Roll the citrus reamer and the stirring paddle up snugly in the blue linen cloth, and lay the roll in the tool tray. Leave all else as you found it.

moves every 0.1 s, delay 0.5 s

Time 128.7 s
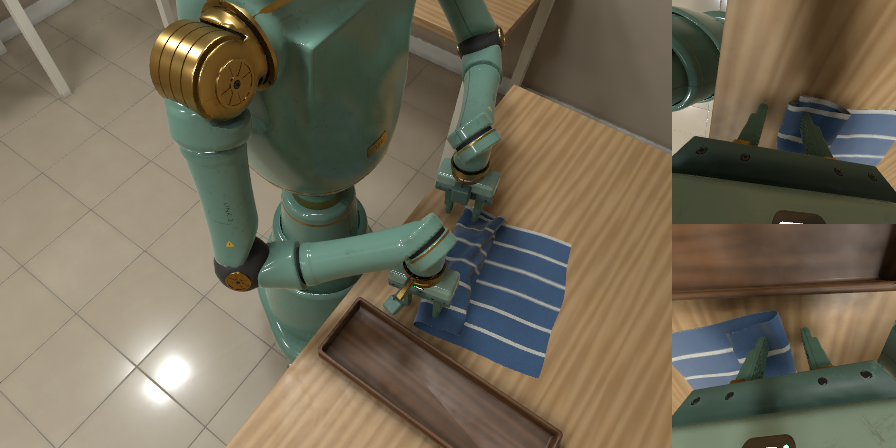C557 R541718346511599494411512545046e464676347 L567718398511599494588488454046e576668472

hold
R503503498500500499497 L504503498500500499497
L504503498500500498500
R504503498499501498497 L504503498499500498497
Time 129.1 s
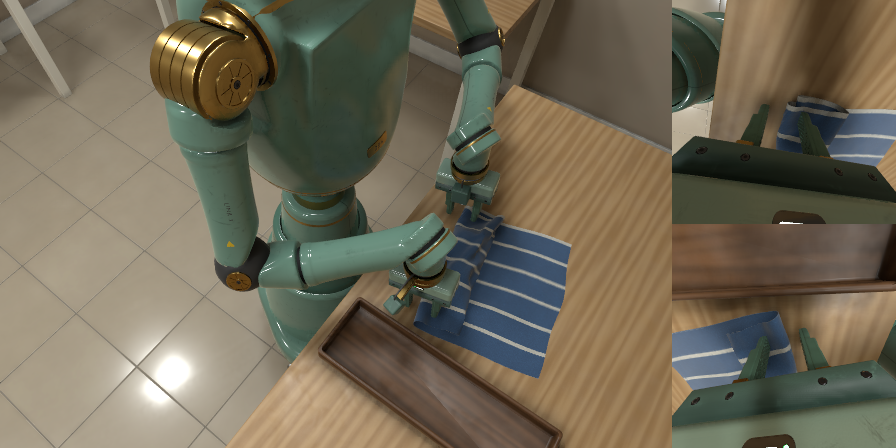C557 R541718345511599494411512545043e464676347 L567718398511599494588488454042e576668472

R503503498499501498500
R503503499499500499497 L504503498499500499497
R503503499500500499500
R503503498500501498497 L504502498500499499497
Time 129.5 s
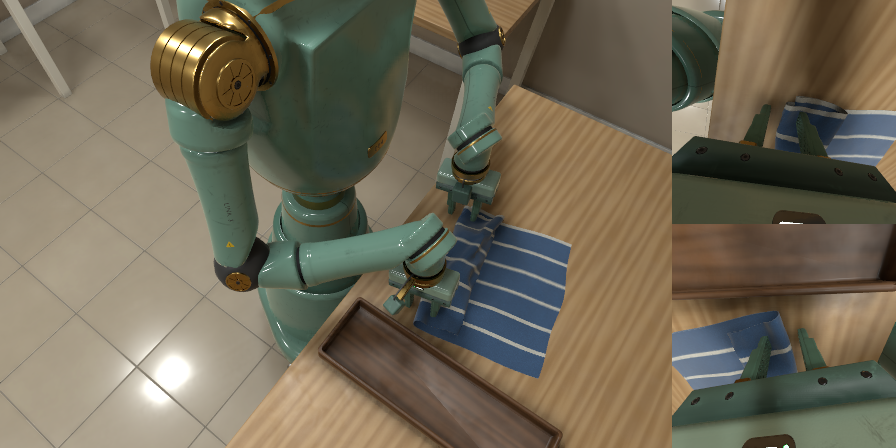C557 R541718345511599494411512545039e464676347 L567718398511599494588488454037e576668472

hold
R502503498499500499497 L503502498499500499497
hold
R503503498500500499497 L502502499499500499497
